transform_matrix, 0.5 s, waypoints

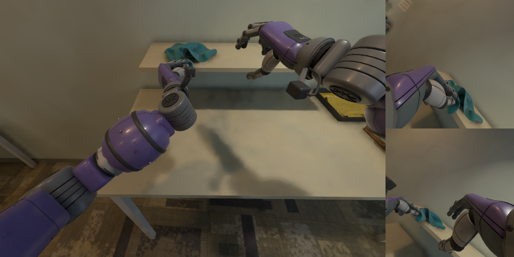R 567 -132 1132, 65 30 -70, 63 29 72, 60, tips 15 10 124, 23 84 125, 6 85 125, -10 40 66. L 672 29 1069, 87 -48 -11, -49 -87 -11, 0, tips 15 -42 125, 25 -49 125, 6 -48 125, -10 -43 55. Base. Head 0 46. Camera 174 0 1294, 70 0 -72, 0 -100 0
right matrix: -0.418 0.633 0.651 0.567 0.908 0.289 0.302 -0.132 0.003 0.718 -0.696 1.132; gripper: 0.060; thumb: 0.015 0.010 0.124; index: 0.023 0.084 0.125; middle: 0.006 0.085 0.125; ring: -0.010 0.040 0.066
left matrix: 0.044 -0.486 0.873 0.672 -0.146 -0.867 -0.476 0.029 0.988 -0.107 -0.109 1.069; gripper: 0.000; thumb: 0.015 -0.042 0.125; index: 0.025 -0.049 0.125; middle: 0.006 -0.048 0.125; ring: -0.010 -0.043 0.055
base: 0.000 0.000 0.000
head: 0.001 0.799

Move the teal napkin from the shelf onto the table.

right matrix: -0.418 0.635 0.650 0.567 0.908 0.296 0.295 -0.132 -0.005 0.714 -0.700 1.131; thumb: 0.015 0.009 0.124; index: 0.023 0.085 0.125
left matrix: -0.114 -0.471 0.875 0.668 -0.453 -0.759 -0.468 0.037 0.884 -0.450 -0.127 1.075; thumb: 0.017 -0.055 0.120; index: 0.022 -0.043 0.123; middle: 0.005 -0.042 0.122; ring: -0.010 -0.041 0.057
base: 0.001 0.000 0.000
head: -0.009 0.795
